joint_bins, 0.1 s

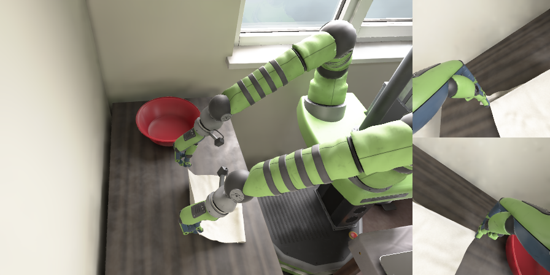R joints -60 64 -50 87 23 24 13, 691 69 899, -7 -1 -100, 100 0 -7, 0, tips 16 42 145, 15 52 145, 6 34 69. L joints 14 33 10 99 -58 22 37, 703 310 898, -8 0 -100, -100 0 8, 0, tips 17 -30 146, 15 -44 145, 7 -37 70. Torso joints 433. Camera 802 678 1703, -18 -66 -73, -98 18 7

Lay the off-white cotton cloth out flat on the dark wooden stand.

134 133 130 119 128 130 128 1 128 128 128 128 128 128 128 128 128 128 135 129 120 129 129 125 0 128 128 128 128 128 128 128 128 128 128
